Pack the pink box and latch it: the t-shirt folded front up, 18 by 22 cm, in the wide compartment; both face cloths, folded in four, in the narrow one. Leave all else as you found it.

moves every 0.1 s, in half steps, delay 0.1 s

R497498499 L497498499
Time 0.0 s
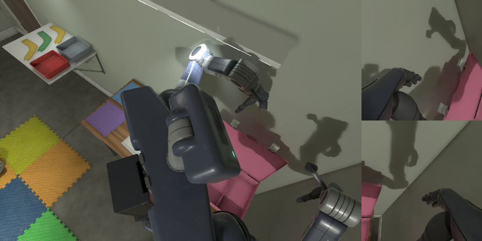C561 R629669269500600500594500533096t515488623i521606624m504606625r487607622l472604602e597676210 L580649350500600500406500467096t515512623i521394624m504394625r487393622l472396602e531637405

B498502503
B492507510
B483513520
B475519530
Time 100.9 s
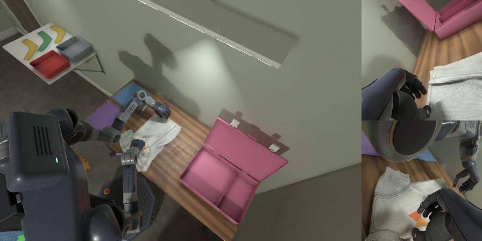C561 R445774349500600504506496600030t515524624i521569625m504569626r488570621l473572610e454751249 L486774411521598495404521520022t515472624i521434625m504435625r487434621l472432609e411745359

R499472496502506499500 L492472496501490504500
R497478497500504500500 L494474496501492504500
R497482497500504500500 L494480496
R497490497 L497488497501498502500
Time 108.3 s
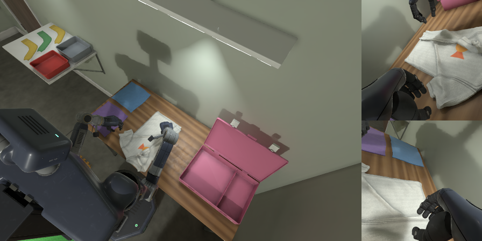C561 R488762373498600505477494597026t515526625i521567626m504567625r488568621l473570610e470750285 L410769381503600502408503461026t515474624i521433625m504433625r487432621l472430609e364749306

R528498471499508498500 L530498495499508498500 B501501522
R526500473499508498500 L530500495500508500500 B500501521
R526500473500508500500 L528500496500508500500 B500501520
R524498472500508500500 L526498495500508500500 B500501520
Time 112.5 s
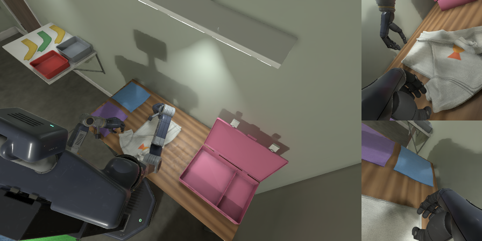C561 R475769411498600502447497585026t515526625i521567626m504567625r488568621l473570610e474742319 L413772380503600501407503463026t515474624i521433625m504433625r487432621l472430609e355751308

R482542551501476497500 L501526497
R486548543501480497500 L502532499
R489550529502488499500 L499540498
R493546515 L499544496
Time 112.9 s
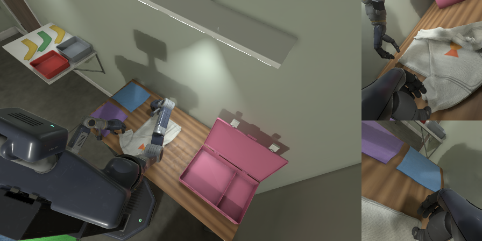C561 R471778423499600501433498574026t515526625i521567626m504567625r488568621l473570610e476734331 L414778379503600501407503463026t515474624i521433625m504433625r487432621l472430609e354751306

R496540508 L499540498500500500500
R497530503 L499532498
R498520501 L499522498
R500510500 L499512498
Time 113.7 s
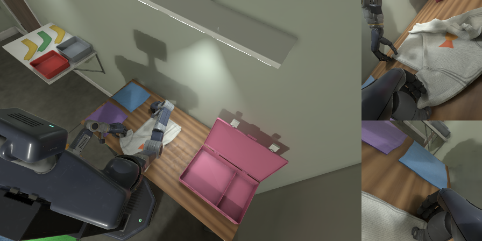C561 R470788426499600502432498573026t516526625i521567626m504567625r488568621l473570610e476732334 L414789379503600501407503463026t515474624i521432625m504433625r487432621l472430609e354751304

Rt499506500i500494500r500495500l500495500 Li500505500m500504500l500505500
Ri500494500m500494500l500495500 Lr500505500l500505500
Rt500506500i500494500m500494500r500495500l500494500 Lt500496500i500505500m500504500r500505500l500505500
Rt500506500i500494500m500494500r500495500l500494500 L497502499i500505500m500504500r500505500l500505500
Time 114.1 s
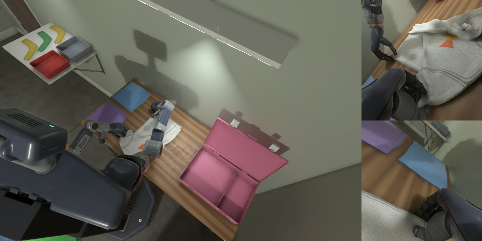C561 R470788426499600502432498573016t515530625i521562626m504562626r488563621l472565610e476732334 L414789379503600501407503463019t515470624i521436625m504437625r487437621l472435609e354751304

Rt500506500i500494500m500494500r500495500l500494500 Lt500497501i500505500m500504501r500505500l500505500
Rt500507500i500493500m500494500r500495500l500494500 Lt500497500i500506499m500504500r500505500l500505500
Rt500507499i500493499m500494499r500495500l500494500 Lt500496500i500506500m500504500r500505500l501505500
Rt500508499i500493499m500494499r500495500l500494500 Lt500494500i500506500m500505500r500505500l501505500
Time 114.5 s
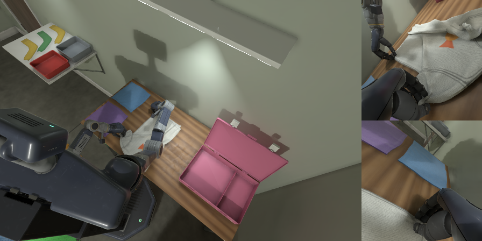C561 R470788426499600502432498573004t515536625i521555626m504554626r488557622l472557610e476732334 L414788379503600501407503463010t515467625i521442625m504442625r487443621l472441609e354751304

Rt500508499i500493498m500494499r500495500l500494500 Li500505500m500504500r500505500l500505500
Rt500503499m500495500r500495500l500494499 Lt500495500i500507499m500505500r500505500l500505500
Rt500506498i499496498m500499499r500494500 Lt500493499i500507499m500505500r500505500l500505500
R499506496t501512497i499493498m501498499 Lt500492499i500507498m500505500r500505500l500504500
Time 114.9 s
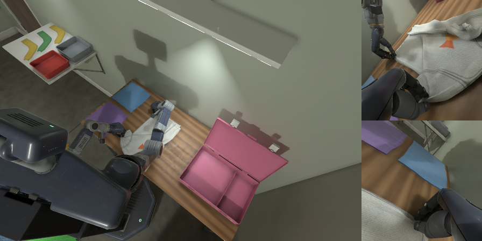C561 R470788426499600502432497573000t515537626i522551626m504550626r487551622l472550609e476732334 L414788379503600501407504463003t515464625i521446626m504446626r487449622l472448609e354751304

Rt501516495i499492497m501497498 Lt500496499i499502499m500506500
Lt500492498i499505498m500502499
Lt501487496i499507498m500503498
Lt501484495i499510497m501503498
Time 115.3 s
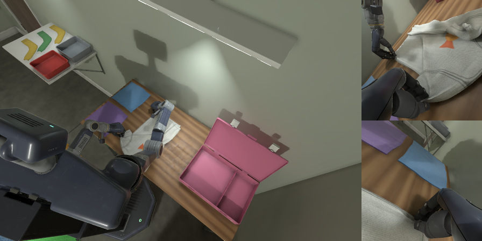C561 R470788426499600502432497573000t515539625i522552626m504551626r487547622l472549609e476732334 L414788379503600501407503463001t515464626i521447626m504448626r487453622l472451609e354751304

Lt501484495m501504498
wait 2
R499504496t502523491i498487495m500494497 L497502499t502476491i499513495m500506497
R499502496500498500500t504533484i498481492m500491495 L497500499t504465483i498519491m500509495
R497496499501496502500t505538480i497478490m501490494 L496494499t505460480i498521490m501511494
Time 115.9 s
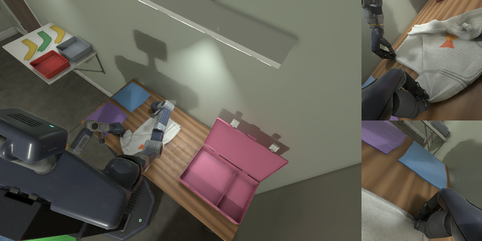C561 R470788426499600502432497573000t515539625i521552626m504551626r487547622l472549609e476732334 L413788379503600501407503463000t515463626i521449626m504448626r487453622l472451609e354751304

R496490501 L493488498
R492486503503496503500i499478490 L489482500i497522490
R488484507504494505500 L487480500
R484486510503494503500 L487484500
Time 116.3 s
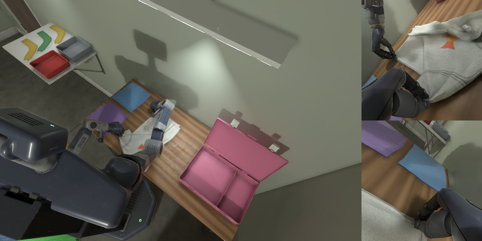C561 R469786427496600504429495571000t515540625i521551626m507551626r487547622l472549609e476731335 L412786379503600501407503463000t515462625i521448626m505448626r487453622l472451609e354751303

R484490510503496503500 L488488502
R484494510503496503500 L490492502
R488498507 L494494500
R491498505 L495498498
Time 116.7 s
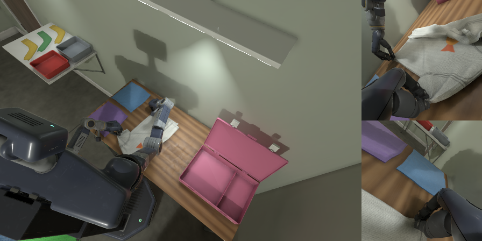C561 R465785430494600505427492568000t515540625i521551626m507551625r487547622l472549609e475729337 L410783380503600501407503463000t515462625i522448626m506448626r487453622l472451609e355751304

R494498502
R498498501503500501500 L497500499
R499498498
R499498498500500500500
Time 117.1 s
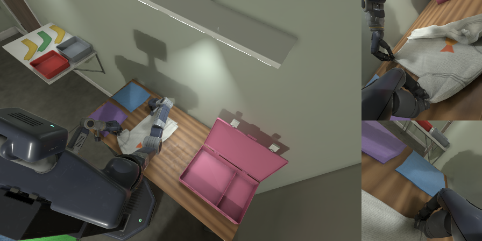C561 R465785431494600506427491568000t515540625i521551626m507551625r487547622l472549609e475728338 L409783380503600501407503463000t515462625i522448626m506448626r487453622l472451609e355751303

R499498498
hold
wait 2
L497500499
R497498497
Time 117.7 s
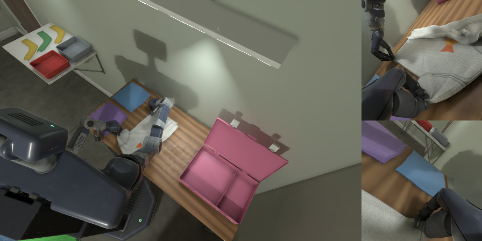C561 R465785431494600506427491568000t515540625i521551626m507551625r487547622l472549609e475728338 L409783380503600501407503463000t515462625i522448626m506448626r487453622l472451609e355751304

hold
hold
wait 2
R501496497 L501496496500502500500
R503494497501500502500 L504492494499504503500
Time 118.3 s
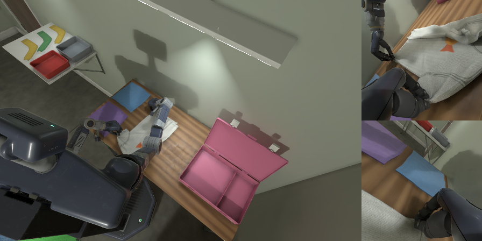C561 R464785431494600506427491568000t515540625i521551626m507551625r487547622l472549609e474729338 L409783380503600501407503464000t515462625i522448626m506448626r487453622l472451609e355751303

R506490494503500503500 L508486493499504504500
R507488491506500504500 L511482490499506504500
R510484488506500506500 L515476484498510505500
R512480485507500508500 L519470482498512507500
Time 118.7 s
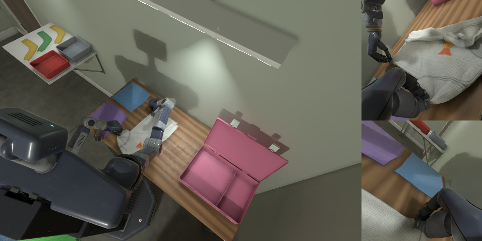C561 R466783430491599509427488568000t515540625i521551626m507551625r487547622l472549609e475730336 L411780378500600500405500468000t515462625i522448626m506448626r487453622l472451609e355751305

R514480486507500508500 L523470481497514510500
R515484484507500508500 L526472478497514510500
R517486483507500508500 L528474477497512510500
R519486482507500508500 L530476476497510510500
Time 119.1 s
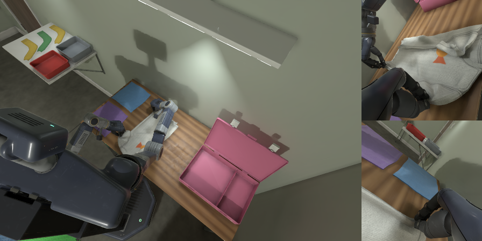C561 R469779427485598514428479567000t515540625i521551626m507551625r487547622l472549609e476733332 L416774374493600498403493477000t516462626i522448626m506448626r487453622l472451609e355752312

R520486484507500508500 L530478478499510509500
R519490482505498509500 L532478476499510509500
R519492482506500506500 L533480473497510510500
R519492482506500506500 L533484473497510510500
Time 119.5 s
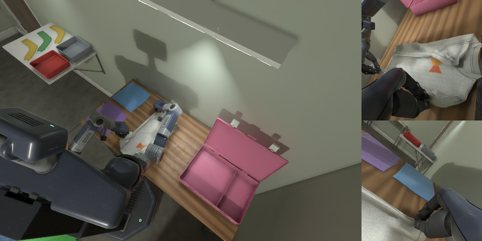C561 R473777424479596519430472565000t515540625i521551626m507551625r487547622l472549609e477735329 L423769369485599498402485485000t516462626i522448626m506448626r487453622l472451609e356752320

R522494479507500508500 L533490475499510509500
R524498478507500508500 L535494472499510509500
R524502478507500508500 L535500472500510511500
R524504478507502508500 L534508471500510511500
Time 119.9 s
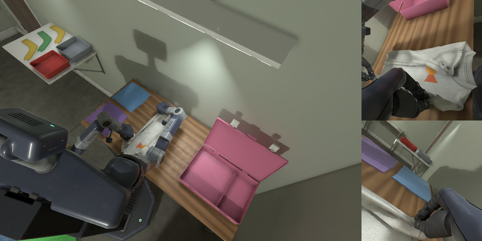C561 R478776420474593525432464564000t515540625i521551626m507551625r487547622l472549609e478737325 L430768363478597498403478493000t516462626i522448626m506448626r487453622l472451609e360751328

R526510478507502508500 L532514471498512511500
R527510480507502508500 L530516472498512513500
R525512480507502508500 L528520473500512513500
R523514481506502506500 L525524476502512510500
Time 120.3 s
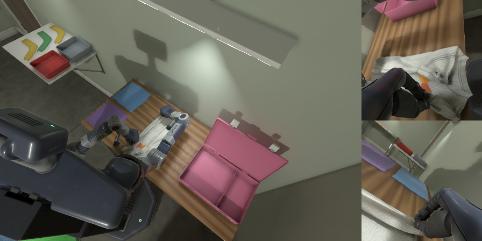C561 R483778416469591529435458563000t515540625i521551626m507551625r487547622l472549609e480739322 L436770358469595499405469500000t516462626i522448626m506448626r487453622l472451609e365749335

R522518484504502505500 L522526479502510510500
R516520486504502505500 L518528481500510511500
R511520490 L513526484500508506500
R508516493503500503500 L509522490501506504500
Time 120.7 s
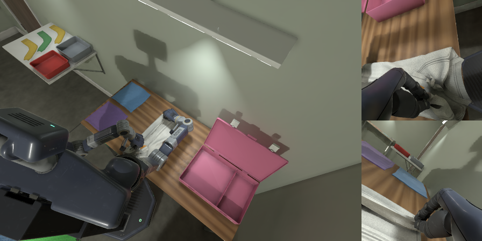C561 R488782413465588534438452562000t515540625i521551626m507551625r487547622l472549609e481739321 L442777353460592503409460509000t516462626i522448626m506448625r487453622l472451609e369747338

R505508496 L504514494501504504500
R502504495 L502508495
hold
hold
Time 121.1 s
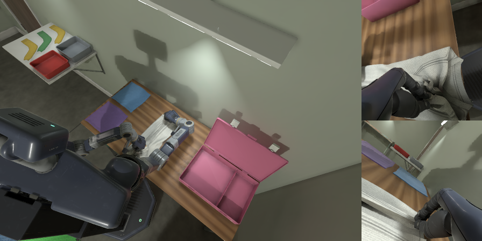C561 R490784412464587535438450561000t515540625i521551626m507551625r487547622l472549609e482738321 L443780352458591505410458510000t516462626i522448626m506448625r487453622l472451609e370747339

L497500499
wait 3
R498498501
R496498501 L496498499
hold
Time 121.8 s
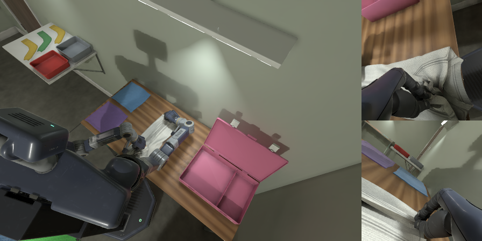C561 R489784412464587535438450561000t515540625i521551626m507551625r487547622l472549609e482738321 L443780352459591505410458510000t516462626i522448626m506448625r487453622l472451609e370747338

hold
hold
hold
R497498499499502496500 L499504498499502498500
R496500501496502495500 L497508499498502494500
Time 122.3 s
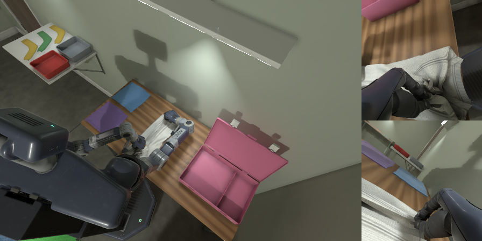C561 R489784412464587535438450561000t515540625i521551626m507551625r487547622l472549609e482738322 L443780353459591505410458510000t516462626i522448626m506448625r487453622l472451609e370747338

R494500502494500494500 L496510499500500494500
R494498502494500494500 L497508499500500494500
R496498499 L497504499
R497500499499500498500
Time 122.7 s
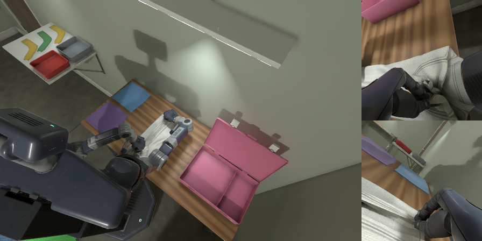C561 R489785413469590531437456564000t515540625i521551626m507551625r487547622l472549609e481739321 L443782352463593504408462511000t516462626i522448626m506448625r487453622l472451609e368748336

hold
R497498499
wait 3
Ri498479490
Rt503526487i499487494m498495496r500504500l499504501 Lt502473487i498513494m499504497r500494501l499495501
Rt501505496i500502498m499506499r500511501l499512501 Lt500495496i499496499m498492499r500489501l499488501
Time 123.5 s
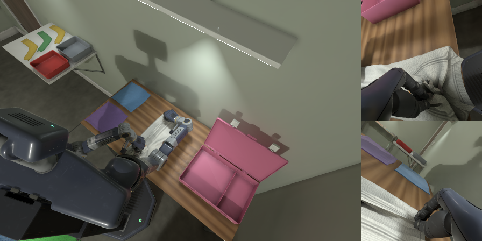C561 R489785413469590531436456564000t515540625i521551626m507551625r487547622l472549609e481739321 L443782353463593504408462511000t516462626i522448626m506448625r487453622l472451609e368748336

Rt500490500i500512500m498513500r500516501l500519501 Lt499512499i500485500m499488499r499481500l500482500
Rt500487500i499516500m499514500r500511500l501515500 Lt500516500i501483499m500485500r500486500l501483500
Rt500485501i499514500r500508499l501507499 Lt500518501i501484499m500487501r501492499l501490499
Rt500493500i500505499m499504500r500505499l501503499 Lt500507500i500494499m500493501r501494500l501494499
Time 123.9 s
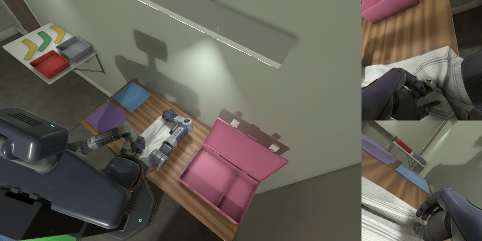C561 R489785413469590531436456564017t515532624i521564626m504564625r487562622l472566610e481739321 L443782353463593504408462511024t515472624i521433626m504434625r487435622l472432610e368748336

Rt500498500 Lm500498500
Rt500501500i500498500 Lr500496500l500498500
R499498496497500499500 L501500497499500498500t500499500m500501500
R502498495496500495500 L505500496501498496500
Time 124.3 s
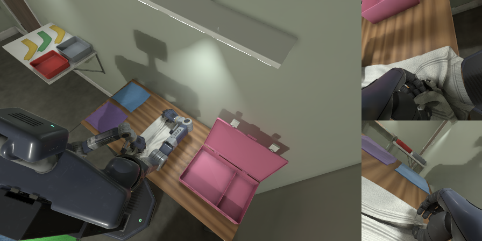C561 R489785413469590531436456564024t515528624i521566625m504566625r487566621l472568609e481739321 L443782353463593504408463511031t515476624i521430625m504430625r488431622l472428609e368748336

R507496491493500492500 L511498494500498494500
R512494487490502489500 L516496492498498490500
R520490480488506490500 L524494491500496487500
R525484476488512490500 L524488491499492485500
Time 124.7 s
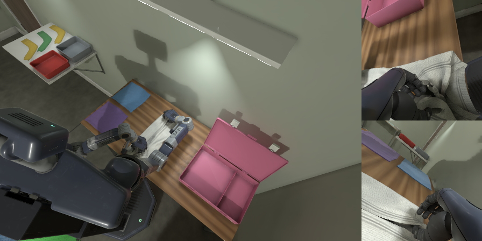C561 R491784410475594525435465567023t515528624i521566625m504566625r487566621l472568609e481739320 L446782351468595503406468510030t515476624i521430625m504431625r488430622l472428609e368748336

R523474475490520491500 L510476498498488484500t500499500i500499501r500502500l500503500
R516466475492526495500 L492468507501484485500t500500501i500501500r500500499l501500500
R509458478492528496500 L478460515502484487500t500500501i500501500r500499500
R507456478492528496500 L473456518500486489500t500501500r500499500l500499500
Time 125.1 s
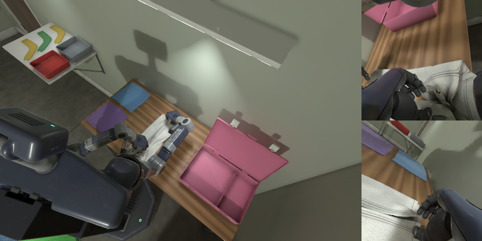C561 R497779405484596521445474579023t515528624i521566625m504566625r487566621l472568609e479743314 L448776352479598500402479500030t515476625i521430625m504431625r488431621l473429609e366749333

R505456479492526495500 L470458522500488489500t500500499
R505458479494526494500 L469460520500488489500
R504462477494526496500 L468462522500486489500
R508468474492528496500 L468466524500484489500
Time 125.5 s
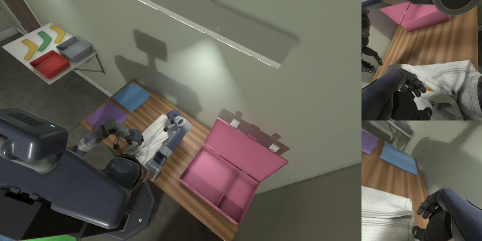C561 R499769400492598519462480590023t515528624i521566625m504566625r487566621l472568609e475746309 L442767357488599499401488490030t515476624i521431625m504431625r488430622l472429609e362750329

R512472470492528496500 L469470531502484489500
R514474467493526498500 L471474536503484490500
R515478465494526500500 L475476541502484493500
R515480465496526499500 L480480544502486493500
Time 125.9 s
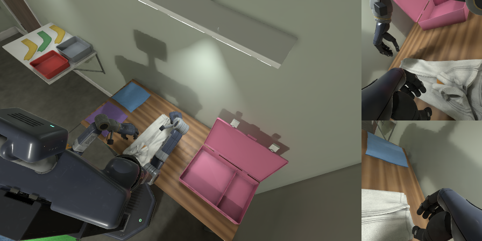C561 R502763394497599515481485597023t515528624i521566625m504566625r487566621l472568609e472748305 L436761364496600499403496478030t515476624i521431625m504431625r488430622l472429609e359751326

R512482464496524499500 L483484547502486493500
R513484465496522499500 L484486549502486493500
R514488467496520499500 L485490548504486492500
R510492469496518499500 L487492545504488494500
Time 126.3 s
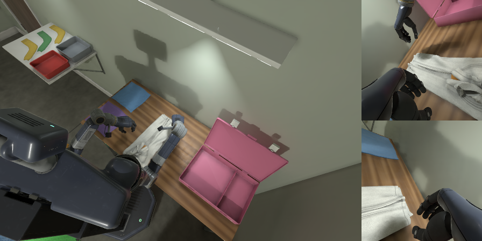C561 R505760386500599512500488599023t515528624i521566625m504566625r487566621l472568609e469749301 L433758375502600500405502468030t515476624i521431625m504431625r488430622l472429609e359751327

R507496472496516499500 L489494540502490495500
R506496476496512499500 L492496531501492496500
R505498483498508501500 L494498519
R503498490500506500500 L496498512502498499500
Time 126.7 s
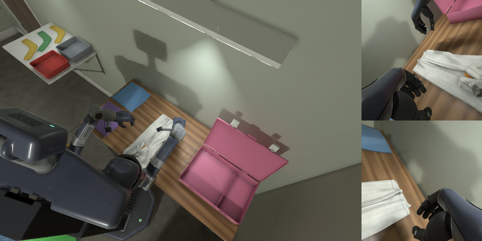C561 R507759381501600509510491599023t515528624i521566625m504566625r487566621l472568609e467750298 L431757383505600501408505461030t515476624i521431625m504431625r488430622l472429609e360751329

hold
L498500501
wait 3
R496498501 L497498499 B500500499
R494498502500498500500 L493498498500498500500 B500500497
